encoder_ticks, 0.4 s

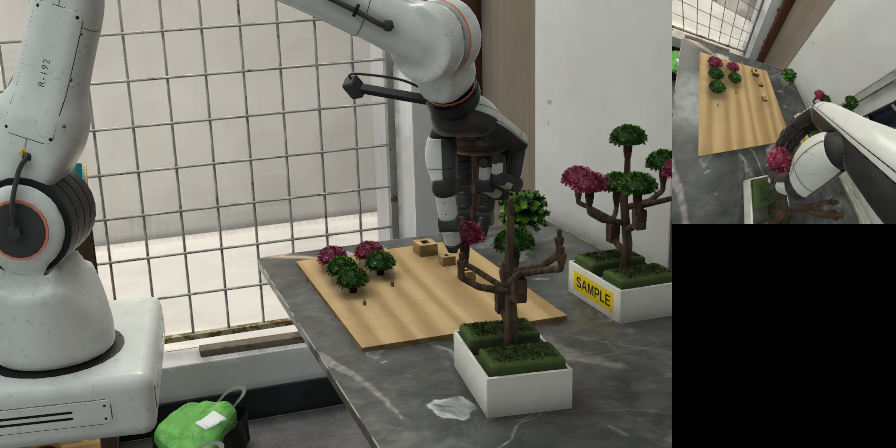R joints 12 11 106 23 64 -106, 599 11 186, 0 -3 -100, 57 82 -3, 45, tips 22 30 176, 34 96 178, 9 97 178, -15 61 80, -32 59 72. Torso joints 430. Base. Camera 289 -1169 544, 11 96 -27, 99 -13 -6
2185,2174,3250,2312,2774,839,45,22,30,176,34,96,178,9,97,178,-15,61,80,-32,59,72,430,0,0,2048

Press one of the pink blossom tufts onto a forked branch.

2186,2172,3245,2307,2781,841,30,22,46,174,33,88,176,9,90,176,-15,60,80,-31,59,73,430,0,0,2048
